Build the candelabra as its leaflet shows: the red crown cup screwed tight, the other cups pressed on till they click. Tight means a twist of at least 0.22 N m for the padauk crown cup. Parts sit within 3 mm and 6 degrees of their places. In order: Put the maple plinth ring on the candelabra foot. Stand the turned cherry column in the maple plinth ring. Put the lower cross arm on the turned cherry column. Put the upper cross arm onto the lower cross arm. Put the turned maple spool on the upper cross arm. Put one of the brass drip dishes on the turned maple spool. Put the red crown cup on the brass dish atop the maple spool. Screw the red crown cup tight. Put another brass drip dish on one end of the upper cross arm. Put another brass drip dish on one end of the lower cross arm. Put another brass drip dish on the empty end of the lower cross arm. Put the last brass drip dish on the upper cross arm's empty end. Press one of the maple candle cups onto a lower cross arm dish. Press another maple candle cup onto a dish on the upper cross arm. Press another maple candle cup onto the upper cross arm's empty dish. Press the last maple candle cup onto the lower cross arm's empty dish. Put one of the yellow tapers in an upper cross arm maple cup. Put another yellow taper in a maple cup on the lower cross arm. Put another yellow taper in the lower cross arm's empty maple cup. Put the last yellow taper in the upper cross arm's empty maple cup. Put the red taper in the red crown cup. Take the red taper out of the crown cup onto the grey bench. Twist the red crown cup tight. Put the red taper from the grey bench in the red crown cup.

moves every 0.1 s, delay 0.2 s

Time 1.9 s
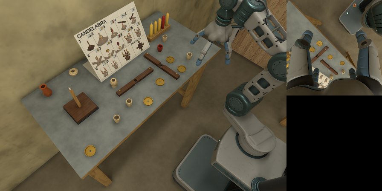C559 R579661406500600500434500425160t500407658i593500658m500593658r407500658e619616350

hold
R500497500
R500490500e500491500
R500482500e500482500
R500478500e500478500
R500480500e500479500
R500486500e501483499
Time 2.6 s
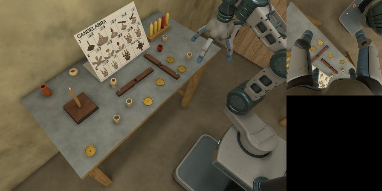C559 R579654406500600500434500425160t500407658i593500658m500593658r407500658e619610350

hold
hold
hold
hold
hold
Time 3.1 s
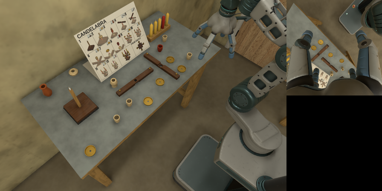C559 R579651406500600500434500425160t500407658i593500658m500593658r407500658e619606350

B504500499
B514500498
B527500496
B539500493
B548500491
B555499490
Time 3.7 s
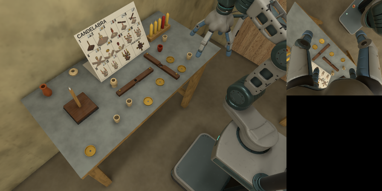C559 R573651412500600500433500426160t500407658i593500658m500593658r407500658e611606357

B560499489
B562499491
B560500492
B556500491
B550499490
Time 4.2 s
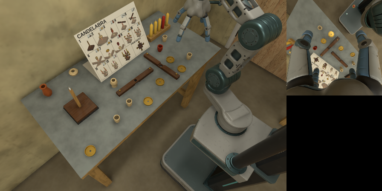C559 R554651437500600500430500428160t500407658i593500658m500593658r407500658e589606381

B542499492
B531500497
B518500499
B507500500
B501500505
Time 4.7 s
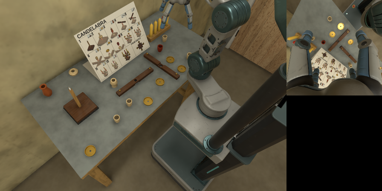C559 R540651455500600500428500430160t500407658i593500658m500593658r407500658e576606396

B501500514
B503500524
B505500533
R499500500 B506500540
B506500547
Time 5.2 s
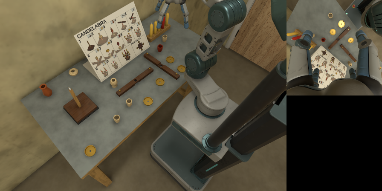C559 R534651453500600500432500427160t500407658i593500658m500593658r407500658e572606395

B507500554
B509500561
R499500499 B510501566
B511501571
B511501575
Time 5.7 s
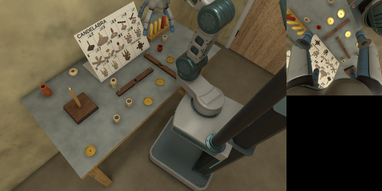C559 R511651440500600500448500414160t500407658i593500658m500593658r407500658e560606391

B511501577
B512501579
B512501580
B512501581
B512501579
